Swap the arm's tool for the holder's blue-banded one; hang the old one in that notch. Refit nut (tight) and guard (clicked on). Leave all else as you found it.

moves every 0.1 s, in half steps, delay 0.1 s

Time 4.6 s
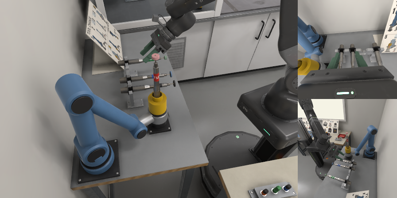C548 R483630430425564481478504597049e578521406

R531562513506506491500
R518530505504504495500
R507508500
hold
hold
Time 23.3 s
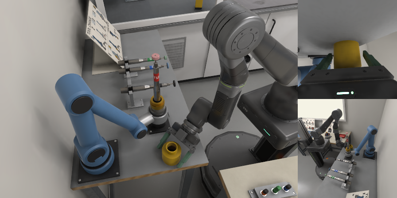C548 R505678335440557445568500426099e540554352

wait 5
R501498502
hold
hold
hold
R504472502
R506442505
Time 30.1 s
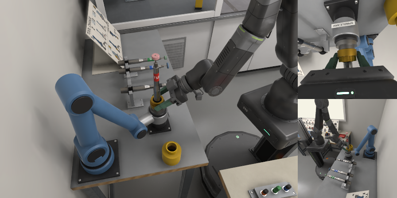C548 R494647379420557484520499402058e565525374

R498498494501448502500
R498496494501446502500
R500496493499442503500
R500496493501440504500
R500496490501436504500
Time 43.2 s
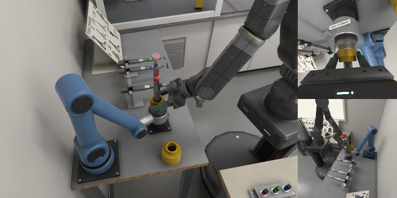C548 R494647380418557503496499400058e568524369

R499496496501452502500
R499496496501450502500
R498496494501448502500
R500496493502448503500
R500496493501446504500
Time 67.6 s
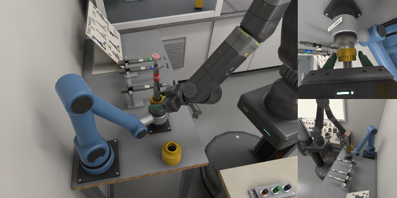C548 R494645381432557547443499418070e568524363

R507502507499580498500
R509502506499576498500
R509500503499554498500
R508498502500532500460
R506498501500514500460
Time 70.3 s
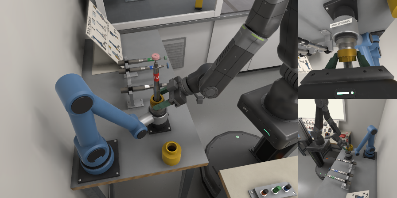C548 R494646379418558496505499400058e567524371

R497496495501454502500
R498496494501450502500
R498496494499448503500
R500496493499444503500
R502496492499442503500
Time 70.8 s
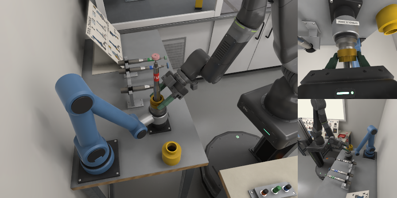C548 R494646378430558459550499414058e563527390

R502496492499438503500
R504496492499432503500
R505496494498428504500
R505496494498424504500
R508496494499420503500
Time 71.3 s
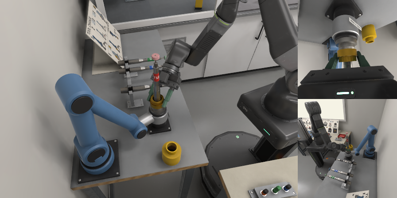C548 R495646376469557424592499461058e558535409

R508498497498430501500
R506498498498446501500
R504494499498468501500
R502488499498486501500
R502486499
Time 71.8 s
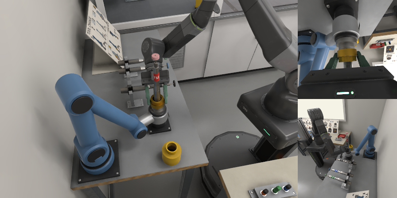C548 R497646376507557418600500509058e551543411

hold
hold
hold
R502480499500506500500
R500458500500510500500
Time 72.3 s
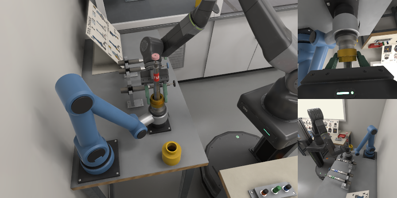C548 R497643376507557418600500508058e552541411

R500422500501518502500
R500392500500528500500
R502376499500532500500
R501372497498532501500
R499372498498532501500
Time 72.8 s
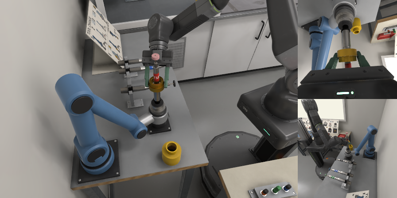C548 R496619376489557419599500486058e567528406

R498372501500532500500
R500372500500532500500
R505376497498532501500
R530406473498528501500
R561442447500522500500
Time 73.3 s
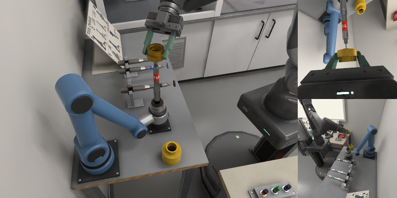C548 R496585376465557426590500457058e592513395

R583480427500514500500
R590510422500508500500
R578548430500504500500
R566580443500504500500
R542604462
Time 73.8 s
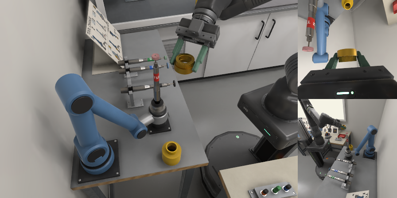C548 R519591356456557431585500447058e618507382

R524616479
R510624490
R505624497500500500500
R502624499
R502624499
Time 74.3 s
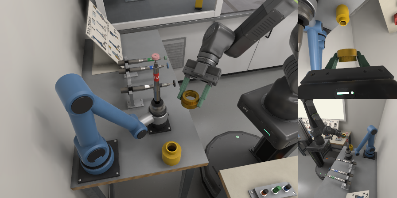C548 R522621353456557430585500447058e598510385

R502624499500502500500
R501624502500504500500
R500624500
R502624499503504501500
R500624500503506501500
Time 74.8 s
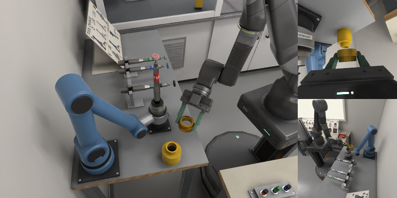C548 R522656353455557431584500445058e559530386

R501618502500506500500
R503590501
R503556501
R504530499
R502516499
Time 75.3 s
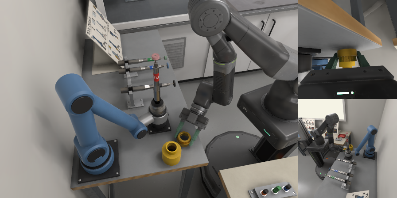C548 R521681353453557433582500442058e534558383

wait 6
R502498499500500500515
hold
hold
hold
hold
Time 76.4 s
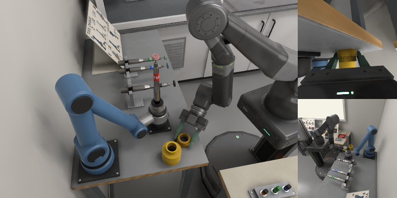C548 R521682353453557433582500442072e532560383

hold
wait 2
R503472501
R503440501
R503408501
R503388501500502500500
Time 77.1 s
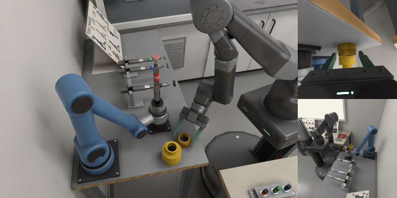C548 R521676353453557433582500442073e537553383

R501380504501504502500
R495382513500510500477
R482394534500526500500
R471412553500542500500
R463442564500550500500
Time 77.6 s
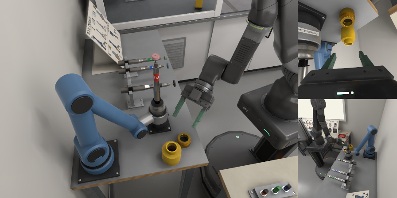C548 R519643358443557441572500431056e574520383

R461468570500552500500
R460482573500554500500
R463486571501554502500
R474490558500544500500
R482494541500532500500
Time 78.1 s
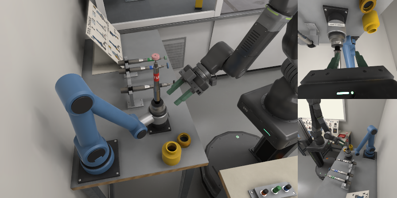C548 R509635376423557470536500407050e582516379

R490498524502518499500
hold
hold
hold
hold
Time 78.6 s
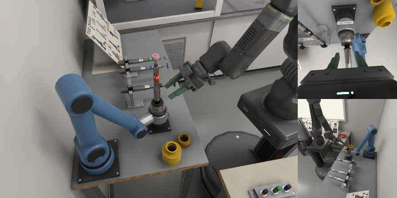C548 R507634382420557482521500402050e584515378

hold
R501500497
hold
R502500499
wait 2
R479500495
R457500490
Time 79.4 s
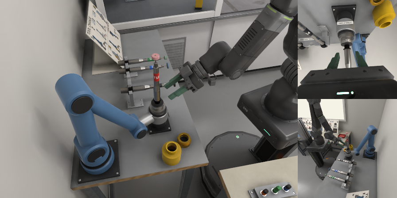C548 R506635381420558482521500402050e582515377

R445500487
R445498487
R460498491
R478496496
hold
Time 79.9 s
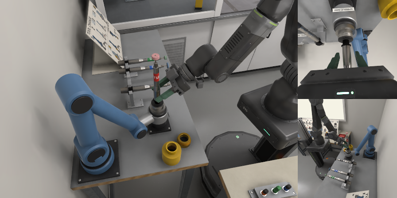C548 R493635378420558482522500402050e577518376

hold
R502500499501500502460
R502500499501500502460
R502498499500500500460
hold
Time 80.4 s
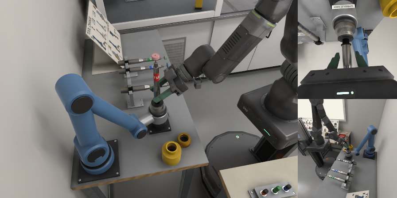C548 R493635378420557482521500402049e577518376

R503498501498500501460
hold
R502500499
hold
hold
hold
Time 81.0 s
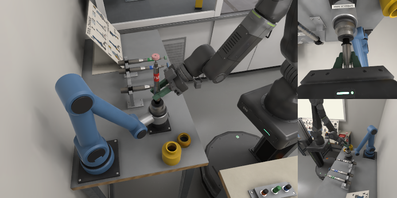C548 R492634378420557482522500402026e577518376

hold
R502492499
R502480499
R502454499
R503434501500502500500
R506432508496508498500
R502444521493514493500
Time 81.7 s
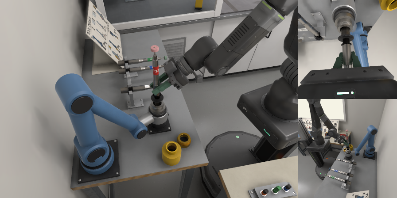C548 R493625379420558483520499402026e585514377

R496470544485528488500
R489492563478540486500
R484498573474546486500
R481494578472550487500
R480490581470552491500
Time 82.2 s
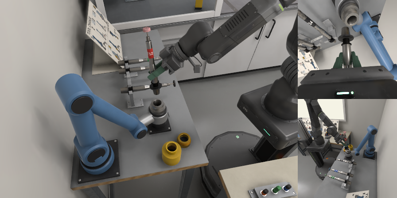C548 R489621395426567499481477404026e591512380

R481488583467552494500
R483486579463552496500
R483486574462550497500
R483486567460550498500
R483486560458550499500
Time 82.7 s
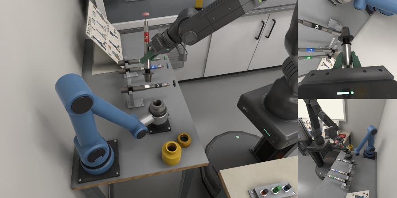C548 R484619414431572508443452433026e588513384

R486488551458548502500
R486492543456546503500
R489498534455544501500
R491502526457544500500
R492506517457544500500
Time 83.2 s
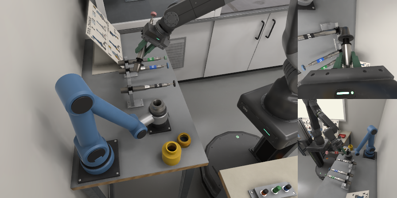C548 R479619427434575507425435495026e582516390

R495510513457544500500
R496514512457544498500
R498514511457546498500
R498518511457546498500
R498520508456546496500
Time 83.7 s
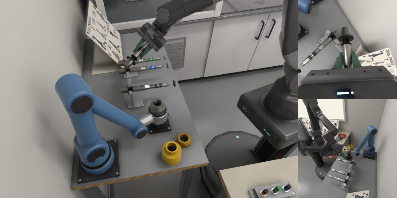C548 R477624430437578503433444548026e578518393

R497522507456544496500
R499526506459544496500
R499528506461542495500
R497532502461540493500
R494538499464538493500
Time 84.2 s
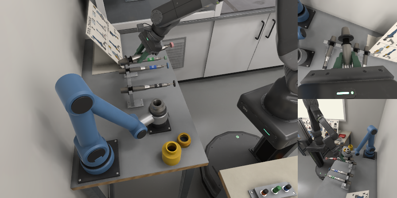C548 R475634432441581496464479591026e570524399

R495546496467534494500
R493558493474524494500
R490564492482516495500
R491554494
R495536496
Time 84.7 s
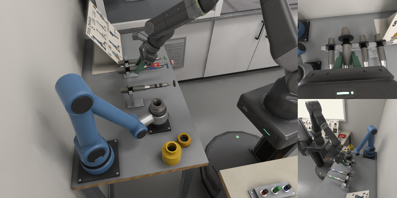C548 R472649431444582491484500599026e561531402

R499514498
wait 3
R504494499
hold
R504492499
hold
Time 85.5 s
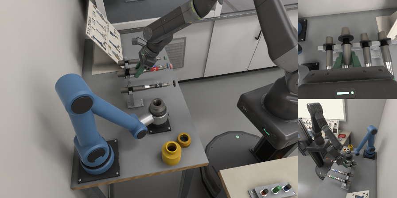C548 R471653431444582491484500599026e557534404

R504492499
hold
hold
R504502499
R504512499
R504520499
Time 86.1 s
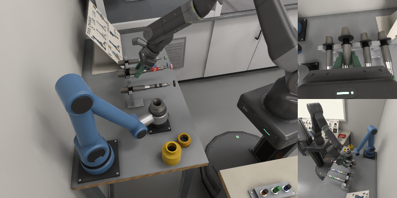C548 R471654431444582491484500599026e557534404

R504520499
R506510498
R507498500
R510494500
R510494500
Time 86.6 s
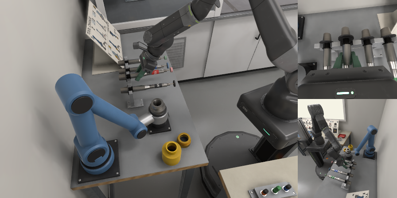C548 R472658431444582491484500599026e555537405

R509494499499500498500
hold
hold
R507496500
R504500499
R504508499
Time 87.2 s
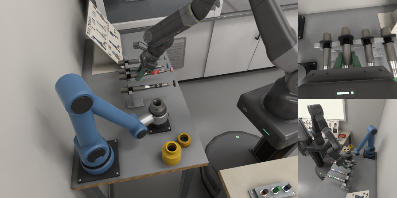C548 R472658431444582490483500599026e555536405

R504512499
R503514498
R502512499
R502508499
R502502499
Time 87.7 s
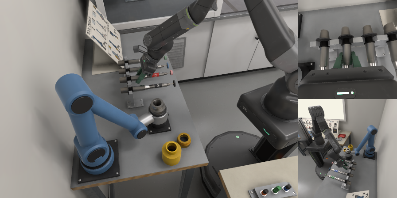C548 R472663431444583490484501599026e552539406

R504498499
hold
R503496498
hold
R502498499500500500524
hold
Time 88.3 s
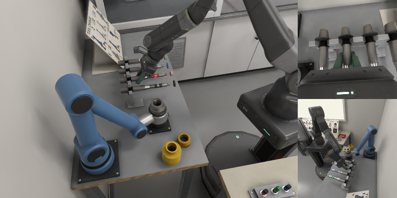C548 R472664431444582490484500599026e552540406

R502498499
hold
hold
hold
hold
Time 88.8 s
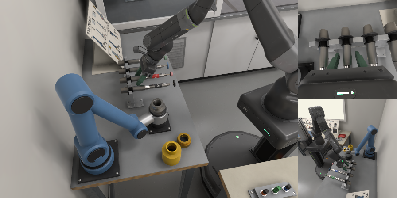C548 R471664431444582490484500599050e552540406

hold
R517480500
R529460504
R539442515501500502500
R541440528
R526456552499500503500
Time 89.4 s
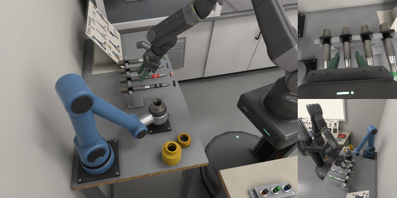C548 R478655433444582491484500599050e561532406

R504480570499500506500
R483512567
R469534550499500503500
R460548523499500503500
R462550501
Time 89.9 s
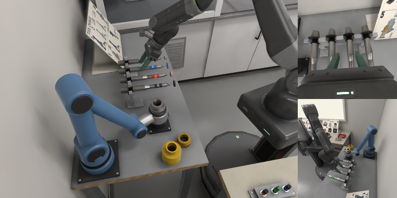C548 R475656449441580490483500599050e557540416

R473538492
R485520496
R494506499
hold
hold
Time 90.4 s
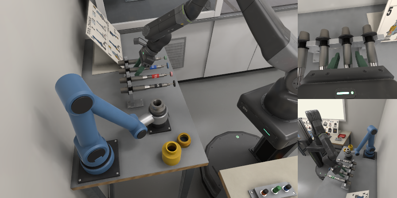C548 R469664448441580490483500599050e552545417

R503498498500500500460
R502498499500500500460
R502498499500500500460
hold
R504498499500500500460
R503498498500500500474
hold
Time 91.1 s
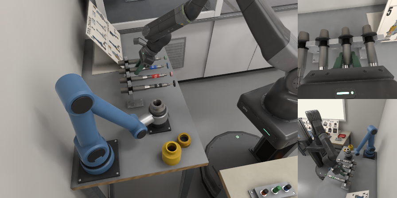C548 R469664448441580490483500599026e552545417

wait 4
R503492498501500497500
R503484498501500494500
R503462498
R504434499
R514406503503500501500
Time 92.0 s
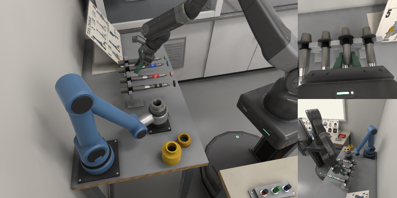C548 R469657448443582490483500599026e554541414

R521392503506496501500
R525398498521484503500
R524416493536472502500
R519440482543462502500
R515458473546458503500
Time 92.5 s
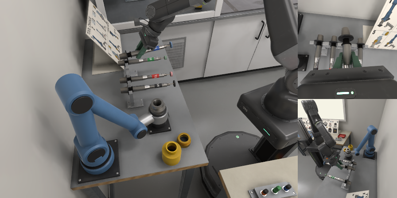C548 R474635447443582498465478591026e567527406

R512470465544456501500
R511474463542456501500
R510478462542454501500
R512482461543454502500
R511482459543454502500
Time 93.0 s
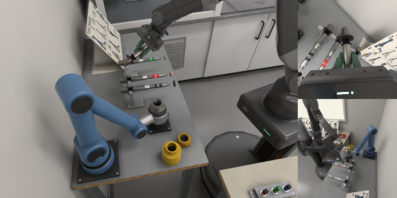C548 R477630437441581507433447552026e573522397

R510482457540454502500
R509482456540454502500
R510482454540454502500
R512480453540454502500
R513480452541452504500
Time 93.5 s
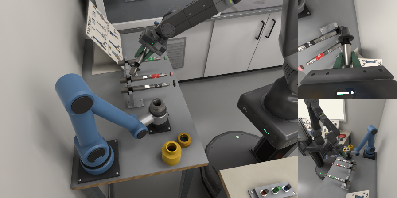C548 R478626426437577510422437501026e577519391

R515480451539452505500
R517482450538452503500
R519482446539452505500
R521484442539452505500
R523484438538452506500
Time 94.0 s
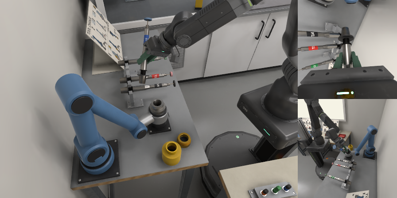C548 R482623412430571508438446443026e583515385

R522486437536452507500
R521488442531458506500
R523492448526462506500e525488490
R522492451523464506500e528488495
R521492449522466507500e530486499
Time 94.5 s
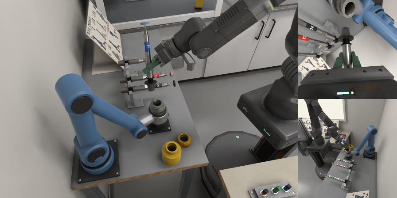C548 R487620396425566499474469408026e590513380

R520492450523466509500e513492491
R520492450523464509500e512492492
R520490450523464509500e514494493
R521490452522466511500e515496494
R517488457519470514500e513496494
